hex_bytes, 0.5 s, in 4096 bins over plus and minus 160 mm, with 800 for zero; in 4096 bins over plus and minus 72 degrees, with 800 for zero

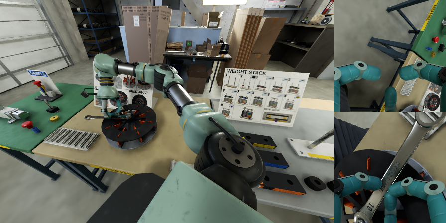R -271 374 396, 3 87 -48, -4 49 87, 7, tips 0 -22 136, 5 3 132, -5 4 132. L -575 249 -58, -32 82 48, -72 -54 43, 30, tips 0 23 132, 20 -12 132, -20 -11 133. Base. Head -54 40. Camera 490, 0 65 76, 100 0 0

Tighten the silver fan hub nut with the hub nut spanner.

7F48677C580C851898FFF800800800800800800800800800800800800800800800CA2800800800800800800800800800800800800800800
